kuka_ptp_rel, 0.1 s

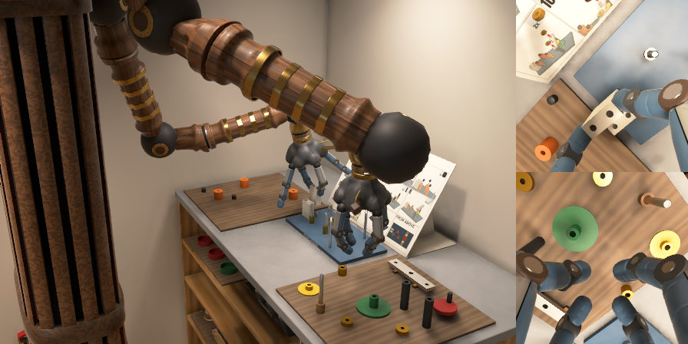R joints 59 69 -114 115 60 -79 -27, 540 -236 161, 0 0 -100, 0 100 0, 40, tips 0 -30 179, 30 0 179, 0 30 179, -30 0 179. L joints 48 21 -64 98 14 -90 108, 695 212 112, 28 0 -96, -3 -100 0, 38, tips 0 30 178, 127 0 172, 0 -28 178, -129 0 171. Torso joints 604. Base. Camera -222 -1219 826, 41 83 -36, 89 -45 -1

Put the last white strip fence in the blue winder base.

R: GRIP(39.2)
L: PTP_REL {A1 0.04, A2 -0.27, A3 0.08, A4 -0.49, A5 -0.14, A6 0.70, A7 -0.10}
L: GRIP(22.7)
